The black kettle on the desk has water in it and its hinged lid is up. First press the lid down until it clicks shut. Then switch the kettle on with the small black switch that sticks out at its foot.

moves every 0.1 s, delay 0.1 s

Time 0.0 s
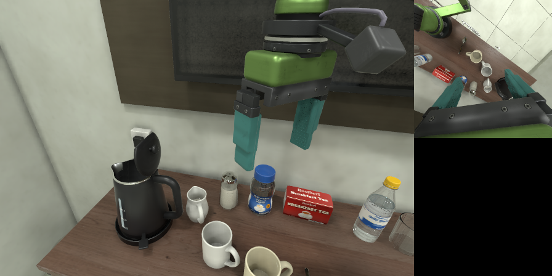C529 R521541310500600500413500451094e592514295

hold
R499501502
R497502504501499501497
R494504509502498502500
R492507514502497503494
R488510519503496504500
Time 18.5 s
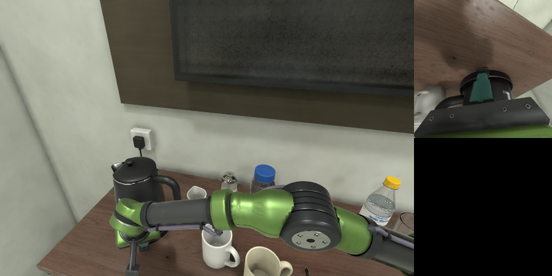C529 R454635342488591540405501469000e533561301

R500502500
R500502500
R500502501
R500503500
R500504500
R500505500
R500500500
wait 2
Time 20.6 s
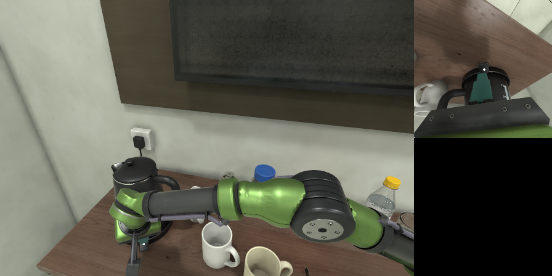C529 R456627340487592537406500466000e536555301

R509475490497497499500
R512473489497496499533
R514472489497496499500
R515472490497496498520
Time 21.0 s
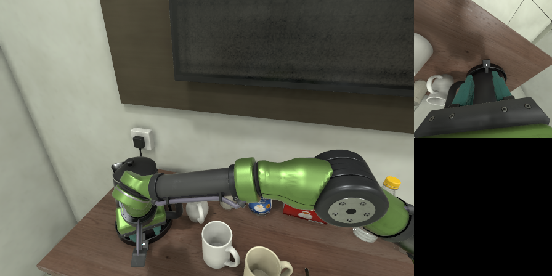C529 R460616336486593533408500461047e541546300

R516473489497497498500
R517473489497497499517
R516475489497497499500
R515476492498497499517
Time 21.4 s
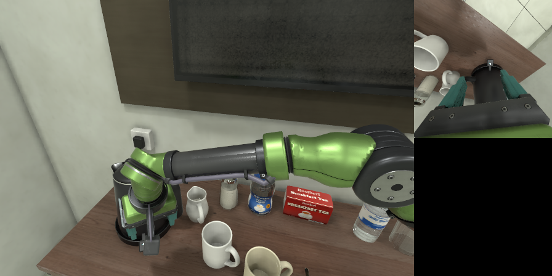C529 R467604331486595528410500456078e549537299

R514479494498497498500
R513480496498497498500
R511483498498498499500
R509487498498498500500
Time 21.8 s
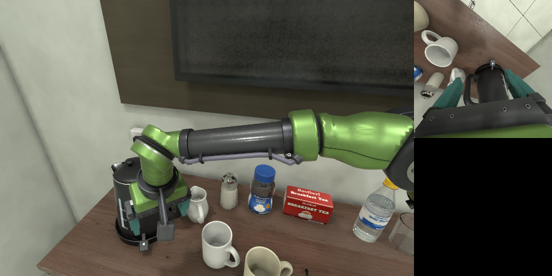C529 R473595329487596525412500452094e555531298

R506492498
R504495499499499499500
hold
hold
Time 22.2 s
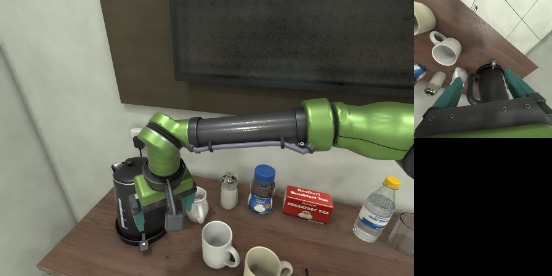C529 R475592328487596523413500450094e558528298

hold
R500500500
hold
hold
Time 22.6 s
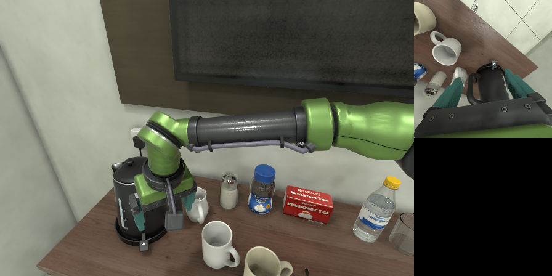C529 R475592328487597522413500450094e558528299

hold
hold
hold
hold
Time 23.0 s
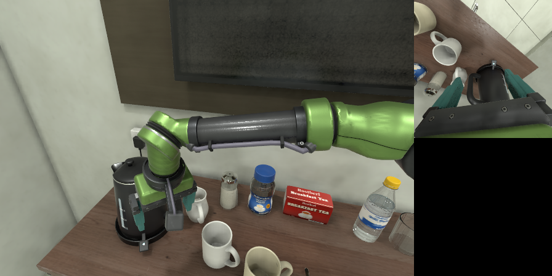C529 R475592328487597522413500450094e558528299

done
